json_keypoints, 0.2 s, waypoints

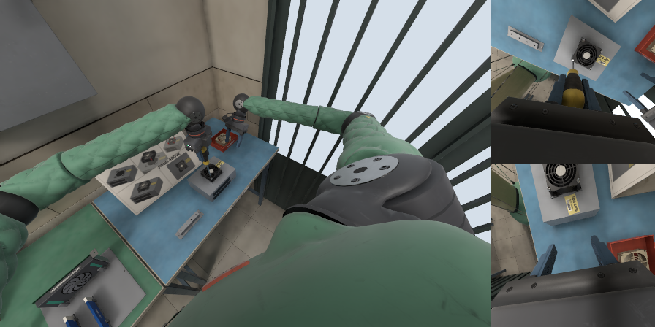R 680 -401 164, -11 41 -90, 96 28 1, 66. L 590 -201 272, 0 0 -100, 50 -87 0, 29. Base. Head -38 50. Camera 126 -56 773, 50 -39 -77, -62 -79 0
{"right": {"points": [692.8, -450.8, 272.2, 638.5, -413.5, 163.1, 720.8, -389.2, 164.3]}, "left": {"points": [590.8, -200.9, 391.6, 602.5, -222.4, 271.6, 578.2, -180.1, 271.6]}, "base": [0.0, 0.0, 0.000], "head": [-0.664, 0.872]}

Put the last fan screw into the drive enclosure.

{"right": {"points": [692.6, -450.6, 272.5, 638.5, -413.3, 163.3, 720.8, -389.1, 164.5]}, "left": {"points": [591.0, -201.1, 386.6, 595.8, -210.3, 266.6, 585.8, -193.0, 266.6]}, "base": [0.0, -0.1, 0.000]}
